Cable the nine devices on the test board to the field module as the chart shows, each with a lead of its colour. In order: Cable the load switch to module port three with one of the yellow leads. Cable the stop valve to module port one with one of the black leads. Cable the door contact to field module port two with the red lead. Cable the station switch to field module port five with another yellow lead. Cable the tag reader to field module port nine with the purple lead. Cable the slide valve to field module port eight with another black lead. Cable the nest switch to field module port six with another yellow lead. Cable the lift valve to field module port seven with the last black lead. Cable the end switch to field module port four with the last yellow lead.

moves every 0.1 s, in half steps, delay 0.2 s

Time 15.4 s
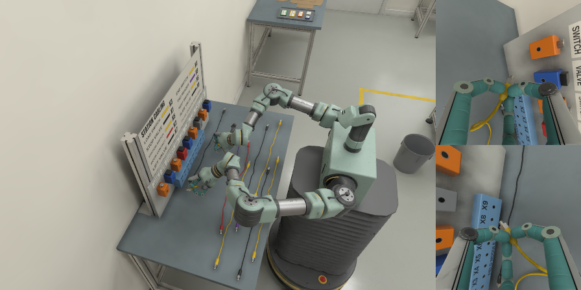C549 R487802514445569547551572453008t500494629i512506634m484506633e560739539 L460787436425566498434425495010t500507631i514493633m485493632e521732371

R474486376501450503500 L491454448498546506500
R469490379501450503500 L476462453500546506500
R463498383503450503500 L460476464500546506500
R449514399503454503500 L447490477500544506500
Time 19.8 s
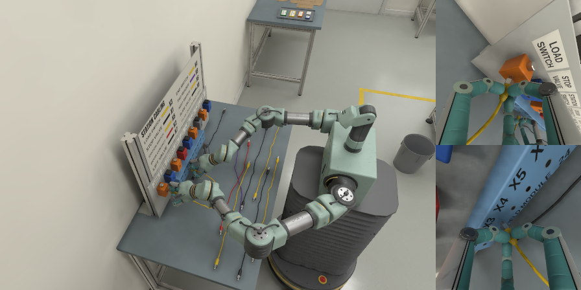C549 R457812481428568514566574486008t500494629i512506634m484506633e552755518 L439783429427557538450418528010t500507632i513492632m485492632e527741352

hold
Lt500500501
hold
R499496504502502505500t500505498i484492487m516493488 L499496502502496505500t500496498i483507487m517504489
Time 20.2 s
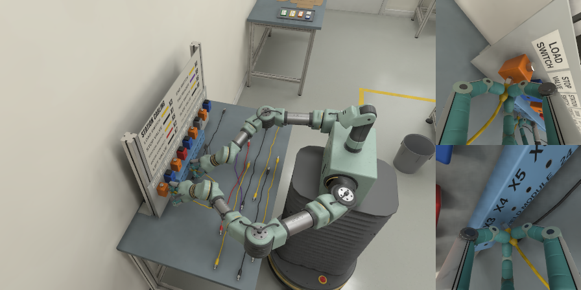C549 R457812481425564514563577487008t500494629i512506634m484506633e552756519 L438783430427557538450418528010t500507631i513492632m485492632e527741353

R499494504505506515500t500509495i479489481m521490482e498504489 L497496503506492513500t500491493i478510481m522508483
R497494503507510522500t500509494i478489480 L497494503508488520500t500490493
R496492505508512526500m522489481 L495494502511484523500i478511480
R497492503507510528500t500504498i488493491m512494492 L497494503511484523500t500496497i488507491m513504492
R501492504507510528500t500498502i500499500m501500500 L501494503511484523500t500501501i500501500m500501500
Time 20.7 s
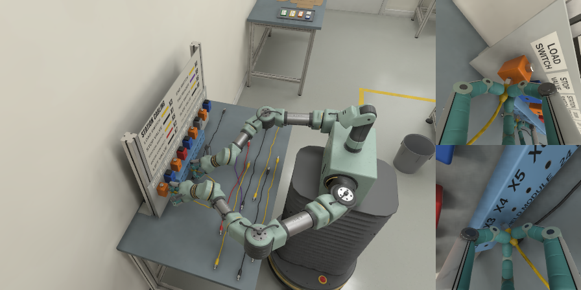C549 R456812481422560517558580487007t500496628i512507634m484507633e552757519 L438783430423553536453415525010t500506631i513491632m485492632e527743352

R505492504507510528500t500496502i502500500m499501500 L504494501509486522500t500503501i501500500m499500500
R507496505509510529500t500495502i503501500m498501500 L506496500510486520500t500505501i503499500m497499500
R509502499508510526500t500495501i504502500m496502500 L507502498507490515500t500506501i503498500m497497500
R508510496506506519500t500490501i506503499m494504499 L510510497505494510500t500511500i506497500m495496500
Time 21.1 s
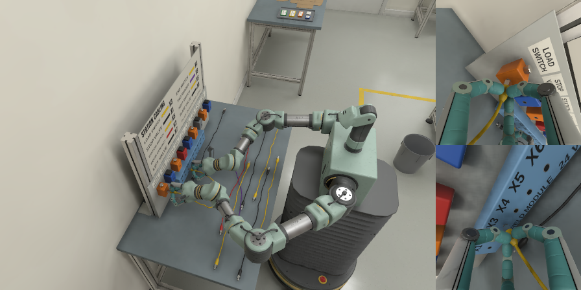C549 R456811482414546524544589487010t500494629i513507634m483507634e552762517 L438782430414540531463408515011t500507631i514491632m484492632e527751351

R506514496504504512500t500489502i504502499m496504499 L508514496t500510501m498498501
R503518499502502507500t500491503m499502499 L507520498i502500501m500500501
R502516501501502504500t500503503i495497500m505499500 L504516499t500495501i497503501m504502501
R499510502t500504502i495497500 L501510503t500495501i497503501m505502500
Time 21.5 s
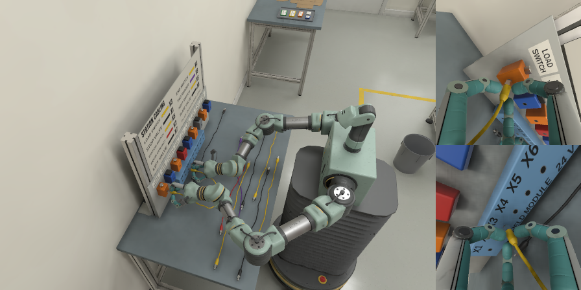C549 R457812482411536528535593489023t500485630i518510633m479510633e552766515 L438784429411535529467406512025t500517632i518488632m480489632e527754351

R499502502t500505500i495497499 Lt500495500i496503500m505502500
R499500502t500499500i495497499m505497500 L499500504t500501500i495503500m505503500
Ri499500500m505497500 Lm505503500
R499500502 Li495502499m500500499
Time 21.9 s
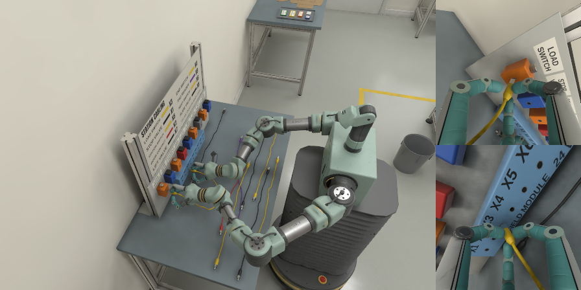C549 R456814481411534529532594489017t500485633i514508633m483510633e552768514 L438786429411534529468406511018t500515633i516491633m485491633e527755351

R499498502m505497500 Li495503499
R499498502t500503498i495497497m504498497 Lt500499499i499500499m502501499
Rt500510494i487492490m511494491 Lt500493495i493504494m510506494
Rt500515490i480489483m517490484 Lt500488492i488507489m516509489
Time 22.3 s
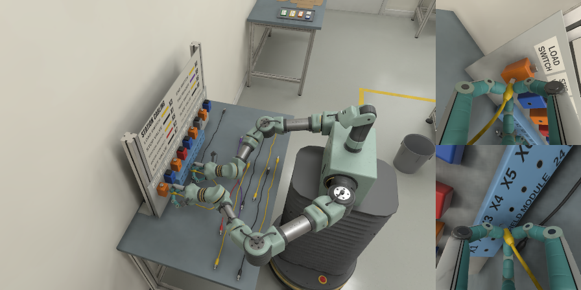C549 R456814481411535529533594489015t500483633i513507633m487507633e552768513 L438786429411534529468406511015t500517633i512493633m486492633e527755351

R499498504t500516489i480488482m518489484 L499496502t500488492i487508490m515509489
R497500503500500500500i481489483m517490485 L497498503t500487492i486509489m516510488
R494502504i482489485m517491486 L492498504t500485490i484509487m517510486
R489502507i482490485 L487500506t500484489i483509486m518511485
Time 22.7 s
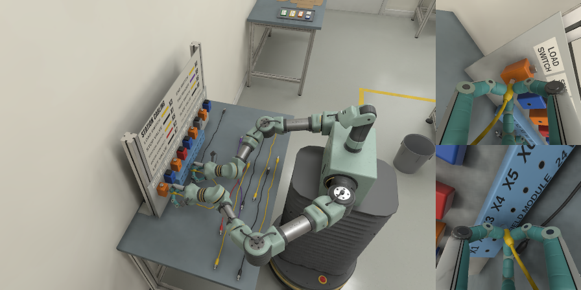C549 R456814481411534529532594489011t500484632i511506631m489506631e552768513 L438786429411534529468406511012t500516632i511494631m489493632e527755351

R487504508 L485500507t500484488
R481504510 L482502509
R481506510 L480504508
L483504507
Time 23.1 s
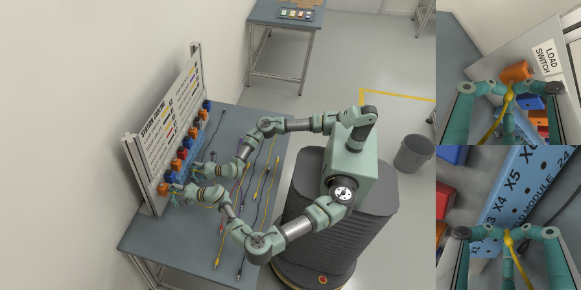C549 R455813481410534529532594489010t500484632i510505631m489506631e552768512 L437785429411534529468406511010t500516632i510495630m489494631e527755352

hold
Ri483489486m516490487
Li484510488
hold
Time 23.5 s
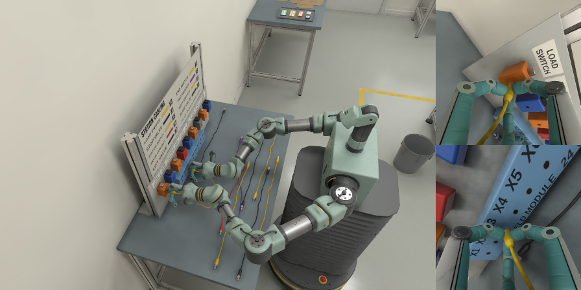C549 R454813482410533529532594489010t500485631i510506631m489506631e552768512 L436785430411534530468406511010t500515632i510495630m489494631e526755353

hold
R495504507 L495502502
R501504504 L500502500
R503504503 L502502501
R505504504t500512492i487491491m513492491 L504502499t500488492i488508491m514509490
Rt500504497i495497497m505497497 Lt500496497i495503497m505503497
Rt500499500i500501500m500501500 Lt500501500i500499500m500499500
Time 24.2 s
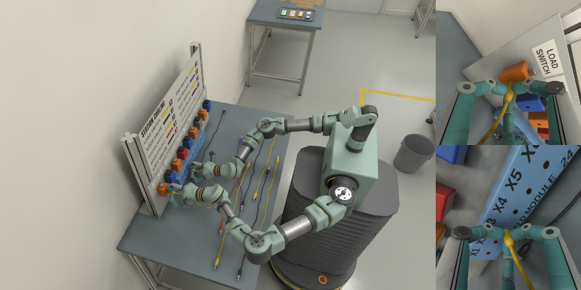C549 R454814482410533529531594489010t500484632i510505631m489506631e552768512 L436785430411534530468406511010t500516632i510495630m489494631e526755353

Rt500498500i501502500m499502500 Lt500502499i501498500m499499500
Rt500497500i502502500m498502500 Lt500503500i502498500m498498500
hold
hold
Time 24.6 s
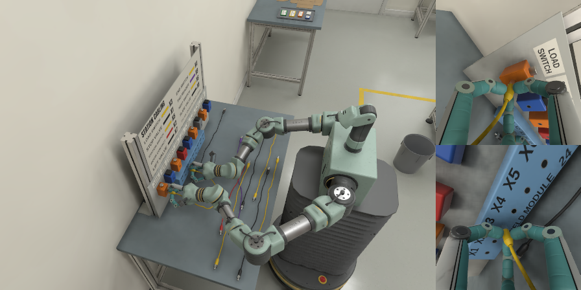C549 R454814482411534529532594489014t500482632i512506631m488506631e552768513 L436786429411534530468406511014t500517632i512494631m488493631e526755352

R506496502 Lt500499500i502499500m499499500
Lt500499500i503498501m498499501
R506496500t500501500i502501500m499501500 L506496500i503498501m498499501
R510494497498500499500 L511496500i502498501m498499501
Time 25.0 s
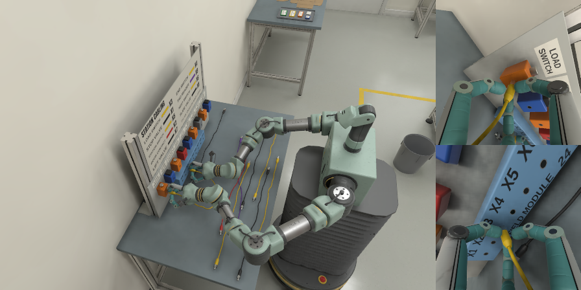C549 R454815482411534529532594489018t500480632i513507631m486507631e552768513 L436786429411534529468406511017t500519632i514493631m486492631e527755352

R524484492495500490500m499501500 L521492495498500495500
R543468488493500478500m499501500 L533486491497500490500i501499501
R565432485489500466500i501501501m499501501e499426540 L552474485495500485500
R579402488487500459500i501501501m499501501e500400547 L569468480494500481500
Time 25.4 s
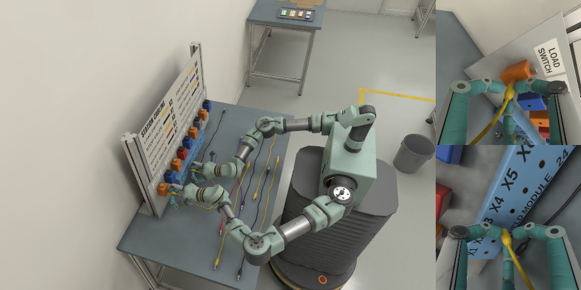C549 R456814481412537529535593488019t500481632i515508631m485508631e552766515 L438786429411535529467406512021t500519632i516491632m484491632e527754351

R582376491486500457500m499501501 L580464477493500478500
R580366496484502454500t500500501 L584466479493500478500
R575364497484506454500i501501500 L586472490491500478500
R573362498484512456500m499500500 L585482507491500478500
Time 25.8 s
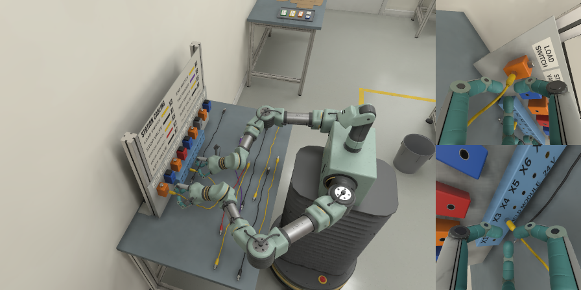C549 R466802480420554526551584482021t500481632i516509632m485509632e552754521 L446782426415544528459410514021t500519632i516491632m484491632e530749346

R573364498484522460500 L579494530491500478500e491462520
R575368505486532467500 L569504550493498478500e478466539
R581388529490540475500 L557510567493498478500e467464563
R588416557495544483500 L547512576493498478500e463468576
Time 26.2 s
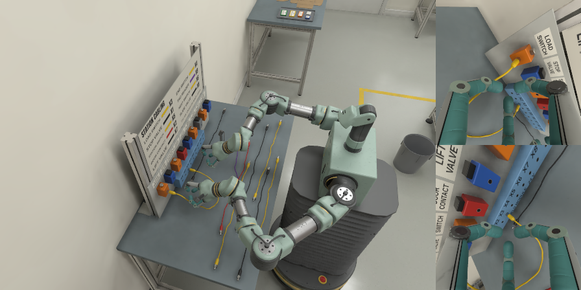C549 R478782479436573524568568473022t500481633i516510632m484509632e554735524 L460780426420555526448416518021t500519632i516491632m484491632e532743344

R586462592497546490500 L540516580493498478500e462472584
R579500613499548496500 L534520582493498478500e463480587
R570526627501550498500 L534522584493496478500
R565536627503550499500 L533524586493496478500
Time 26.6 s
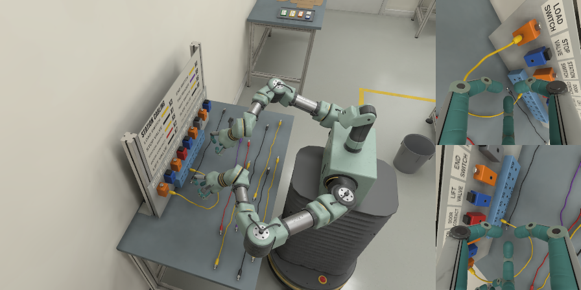C549 R491767486451580533567559455022t500481633i516510632m483509632e560718525 L468782436427565523439424520021t500519632i516491633m484491632e526737354

R563540626504550499500 L534524584495494479500
R565542629504548501500t500496499i504502500m496502500 L534522582495492479500t500504500i504498500m496498500
R563544628506548502500t500494499i505503500m495503500 L535522580495490479500t500508500i507496500m493496500
R563544628506548502500t500495500 L534522582494490481500
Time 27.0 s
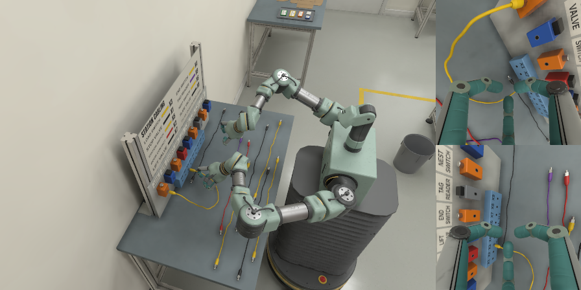C549 R502772507462580546553559439022t500481633i516510632m483509632e566714536 L473787450435574519429433522021t500519632i516491633m484491632e521734369

R563544628508548503500 L534522582496488482500
R563544626509548503500 L533522582497486484500
R561544626509546505500 L533524582496484486500
R559544627511544506500 L533524582498482489500
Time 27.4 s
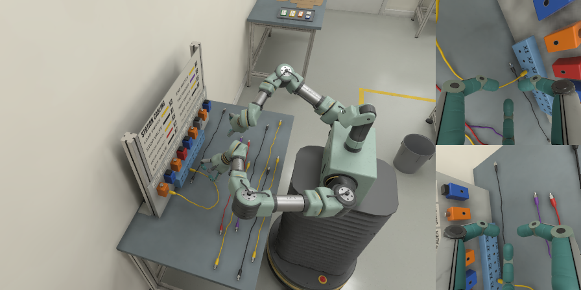C549 R512780528475578557534562429033t500475633i521512632m479512632e572713545 L478791463443581513421441519036t500526632i523487633m478487632e518732385

R549542632509540505500 L533524582497480490500
R537542634508534503500 L533524582498478495500
R508540634504522501500 L534524582498478499500
R477538630 L534524582499480504500
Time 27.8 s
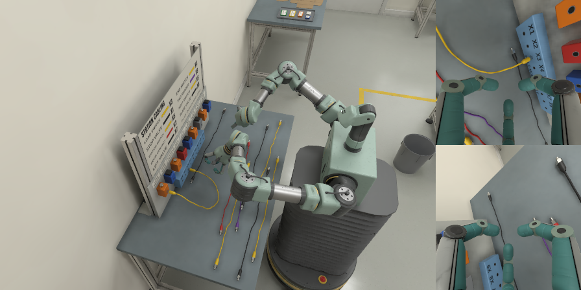C549 R522788551489574566512567427034t500475633i521513632m479512632e578717556 L484796477449586506415448511037t500527632i523487633m477487632e519731407

R445534620502504501500 L534526582499480508500
R420528612 L533528582500482511500
R406528603 L530534578500482513500
R401534599 L523540572499482515500
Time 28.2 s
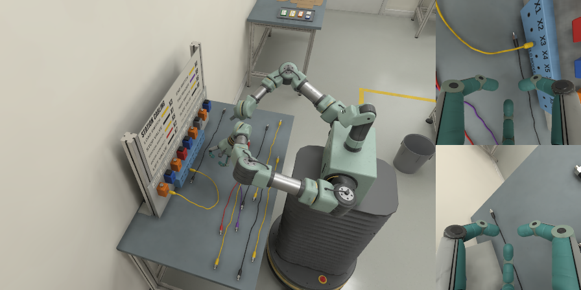C549 R520794570494574567507567426034t500475633i521513632m479512632e581725562 L488800489447585500415447503037t500527632i523487633m477487632e521732420

R414556593 L511552563501484515500
R431576588 L499562551500484517500
R455590573 L486566533500486517500
R471590558 L481562517500486517500
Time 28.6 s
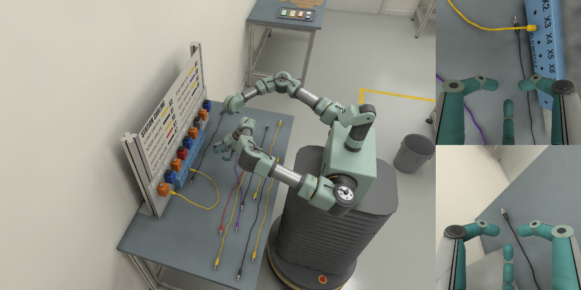C549 R505800587495574567506568427034t500475633i521513632m479512632e575737560 L492806501442581493419441495037t500527632i523487633m477487632e528737438

R484574539 L482546504499488515500
R493552525 L488530498500490513500
R498526512 L493514495
R501510503
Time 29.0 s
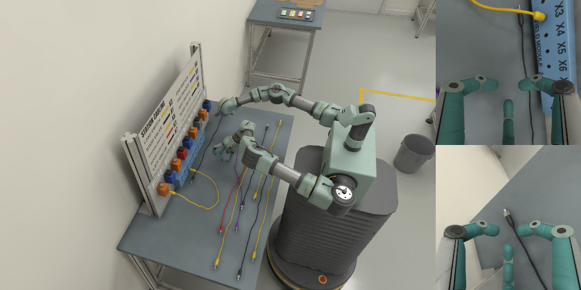C549 R498816599495574568506568427034t500475633i521513632m479512632e570753555 L489818506435575488426434488037t500527632i523487633m477487632e532747447

hold
hold
hold
hold
